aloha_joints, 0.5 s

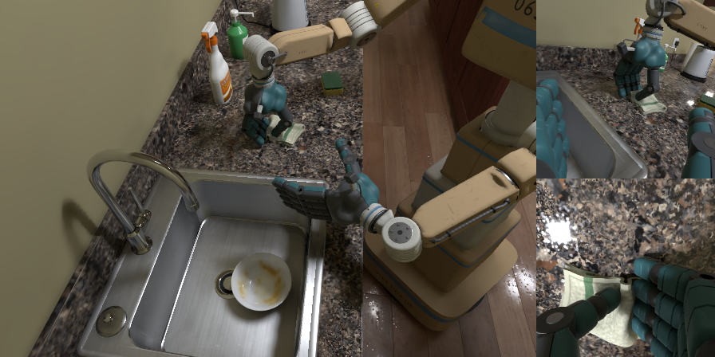R joints 28 33 72 -148 101 -135, 546 -442 900, -1 1 -100, 69 -72 -1, 15, tips 0 -20 178, 43 20 182, 14 20 182, -14 20 182, -43 20 182. L joints 48 -4 26 91 -74 -5, 595 -167 989, 0 -99 -11, -97 -2 23, 156, tips 0 97 180, 43 -93 183, 14 -93 183, -14 -93 183, -43 -93 183. Torso joints 636. Camera 974 258 1650, -32 -56 -77, -81 58 -8
[0.833, -0.076, 0.460, 1.592, -1.291, -0.087, 1.00, 0.000, 0.097, 0.180, 0.043, -0.093, 0.183, 0.014, -0.093, 0.183, -0.014, -0.093, 0.183, -0.043, -0.093, 0.183, 0.482, 0.569, 1.261, -2.591, 1.767, -2.357, 0.09, 0.000, -0.020, 0.178, 0.043, 0.020, 0.182, 0.014, 0.020, 0.182, -0.014, 0.020, 0.182, -0.043, 0.020, 0.182, 0.636]

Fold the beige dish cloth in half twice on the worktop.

[0.833, -0.076, 0.461, 1.591, -1.291, -0.086, 1.00, 0.000, 0.097, 0.180, 0.043, -0.093, 0.183, 0.014, -0.093, 0.183, -0.014, -0.093, 0.183, -0.043, -0.093, 0.183, 0.501, 0.578, 1.215, -2.571, 1.755, -2.367, 0.00, 0.000, -0.007, 0.174, 0.043, 0.014, 0.181, 0.014, 0.014, 0.181, -0.014, 0.014, 0.181, -0.043, 0.014, 0.181, 0.635]
